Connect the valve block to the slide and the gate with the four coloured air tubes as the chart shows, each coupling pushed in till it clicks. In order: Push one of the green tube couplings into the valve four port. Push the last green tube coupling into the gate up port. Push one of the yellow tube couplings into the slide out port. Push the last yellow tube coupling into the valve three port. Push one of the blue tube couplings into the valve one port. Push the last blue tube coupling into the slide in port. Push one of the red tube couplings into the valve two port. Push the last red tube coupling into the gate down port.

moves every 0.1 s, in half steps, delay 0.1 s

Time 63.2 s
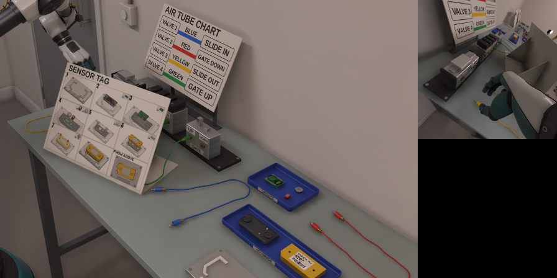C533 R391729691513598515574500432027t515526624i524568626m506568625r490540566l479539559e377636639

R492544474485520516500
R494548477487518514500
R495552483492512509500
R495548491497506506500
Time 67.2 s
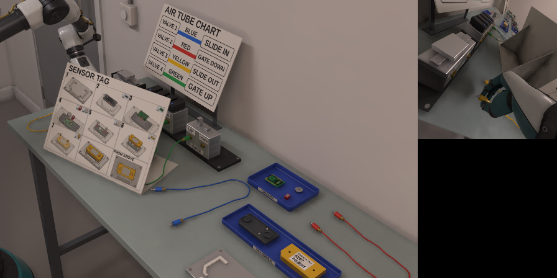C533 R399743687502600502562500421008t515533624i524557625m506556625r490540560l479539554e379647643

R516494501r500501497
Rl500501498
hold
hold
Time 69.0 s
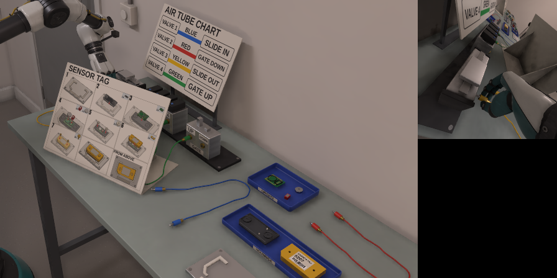C533 R411743694501600501558500419007t515533624i524556625m506555625r490543556l478542551e376651650

hold
hold
hold
R506496503500504500500t503521492i498489496m500490495
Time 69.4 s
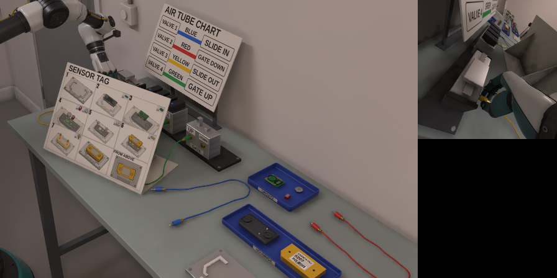C533 R412742695501600501558500419007t515534624i524556625m505555625r490543556l478542551e375651651

R509496508500506500500t503522492
R510496512502508498500t504523492i497488496m500489495
R510496512502508498500
R512494514502506498500t505523491
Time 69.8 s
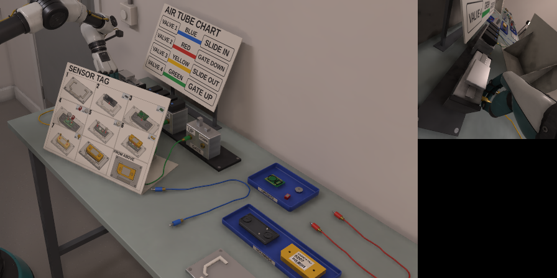C533 R413743696501600500554500416006t513534624i523556625m506556625r490543556l478542551e374653653

R513496516502504498500
R512496512502504498500
R509496510502502498500
hold
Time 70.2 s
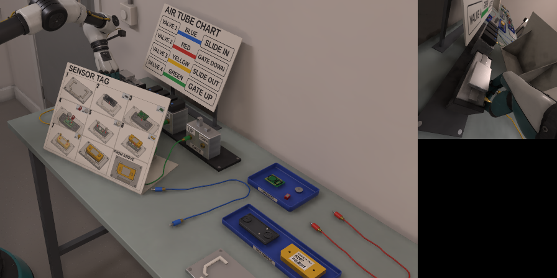C533 R414742697501600500551499414006t512535624i522556625m506557626r490543556l478542551e373656655

hold
R503496507502496498500
R500496502502494498500
R496496497502492498500
R495496495502492498500t504522491
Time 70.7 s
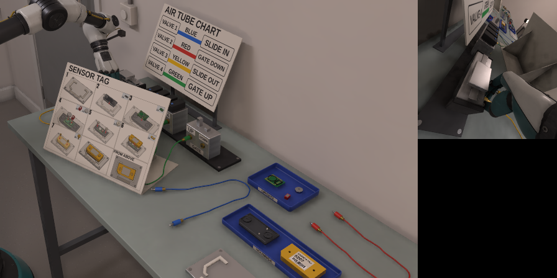C533 R414742697501600500553500415006t513535624i522556625m506557626r490543556l478542551e374654654

R494496497
R494496497
hold
hold
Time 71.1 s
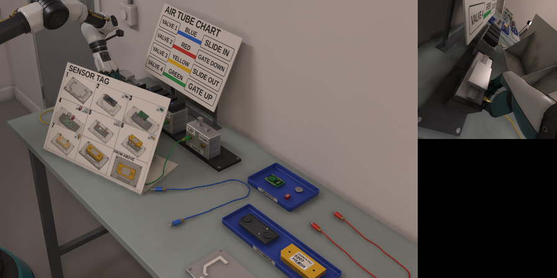C533 R414742696501600501556500417006t514535624i523556626m507556625r490543556l478542551e375653653

R496494497t501512496i499494497m499494497
Rt499500500i500499500m500499500
R497492495t500498500i500502500m500502500
R495488495t500496500i500504500m500504500
R495466495t501491500i500511500m500511499r500499502l500499501
R493442493500500498500t501493500i500510500r501497503l500500503
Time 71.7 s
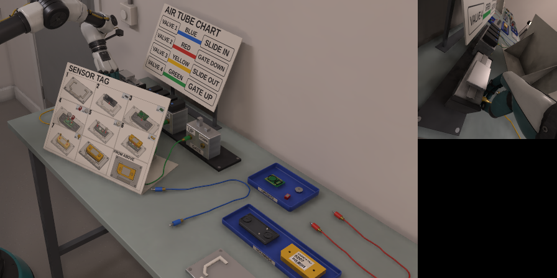C533 R413742696501600501556500417011t514532624i523558626m506558626r490543556l478542551e375652652

R486434477501502494500m500507500r500498506l500499503
R480442460504502489500i501502500m500502500r500499504l501498506
R484462453510502479500i501500500
R487480455515500472500r500500502l500500503
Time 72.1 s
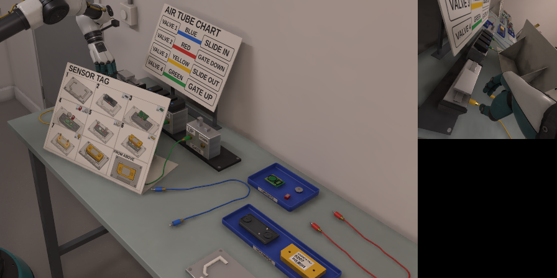C533 R411730692505600502555499417027t515526624i523568626m506568625r490540561l478541555e378645644

R487490469521498471500r500500502l500500502
R484490487525496474500r500500502
R482490499526496480500r500500502
R481490503521496483500r500500502
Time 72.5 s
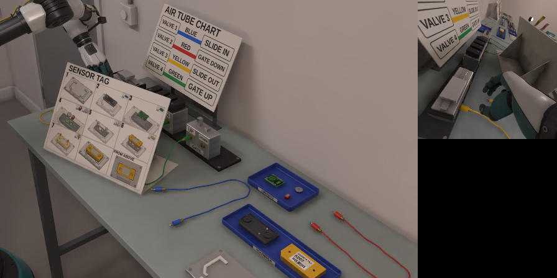C533 R409727687525595519557502418027t515525624i524568626m506568625r490540564l478540559e386645629

R487492502514498490500r500500502l501500501
hold
hold
hold
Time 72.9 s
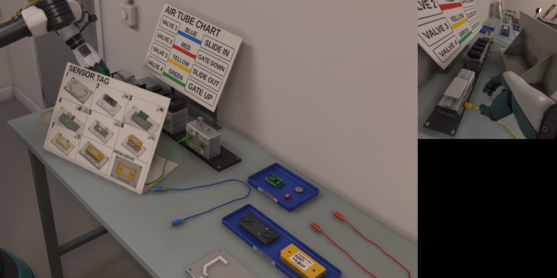C533 R408726688530591528558506419027t515525624i524568626m506568625r490540566l479539560e387645627

B499500496
B497500484
B494500473
B494500473
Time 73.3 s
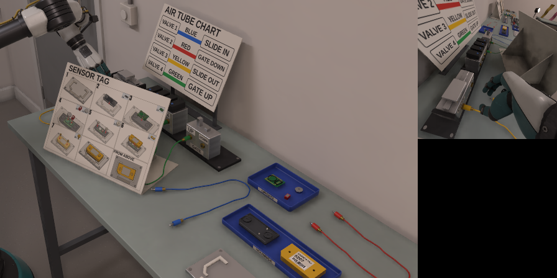C533 R411727683531591526555505417027t515525624i524568626m506568625r490540566l479539560e388645621

B497500484
hold
hold
hold
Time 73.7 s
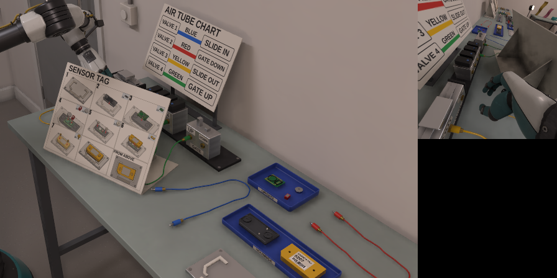C533 R415726675532591526552506415027t515525624i524568626m506568625r490540566l479539560e389645617

hold
hold
hold
hold
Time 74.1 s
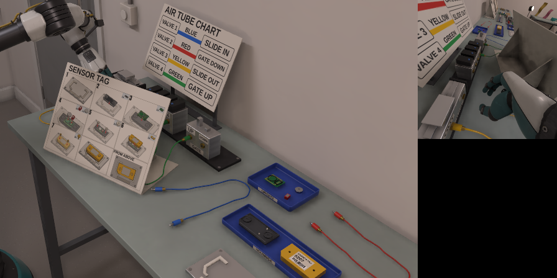C533 R414727676532591525552505415027t515525624i524568626m506568625r490540566l479539560e389645617

hold
R496504501491498507500
R493512503484496513500
R490518509479492519500
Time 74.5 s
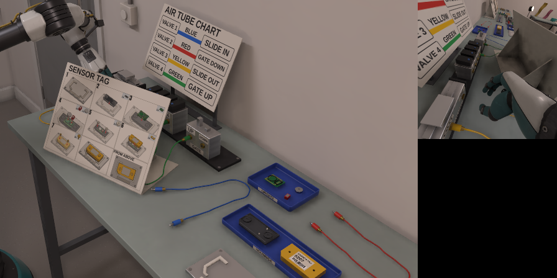C533 R414727676530592523552504415027t515525624i524568626m506568625r490540566l479539560e389645618

R485522516478492521500
R479524529478490523500
R475528538480488523500
R473538542486486522500
